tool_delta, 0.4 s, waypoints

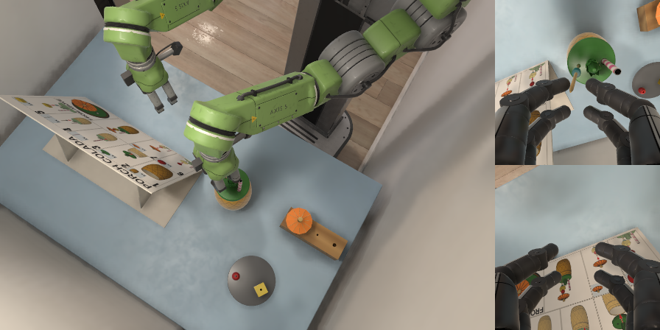R -203 841 435, 0 100 0, 60 -1 -80, 40, tips 18 -28 147, 18 28 147, -18 28 147, -18 -28 147. L -53 821 235, -3 100 -2, 57 0 -82, 17, tips 18 16 147, 18 -16 146, -18 -16 146, -18 15 146. Base. Camera 1040, 2 96 29, 100 -2 0

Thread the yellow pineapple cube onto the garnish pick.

R500500500500500500499t500500499i500500500m500500500r500500500 L497504466500500499512t500508500i500492500m500491500r500509500 B500500500
